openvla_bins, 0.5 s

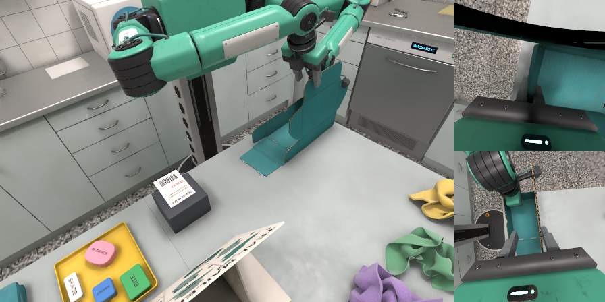R 235 -208 744, 36 47 80, 69 45 -57, 51. L 343 -144 985, 16 76 63, -75 51 -42, 9. Camera 625, -10 -72 -68

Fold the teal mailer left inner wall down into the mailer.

115 136 115 127 127 109 129 128 129 128 128 128 128 9
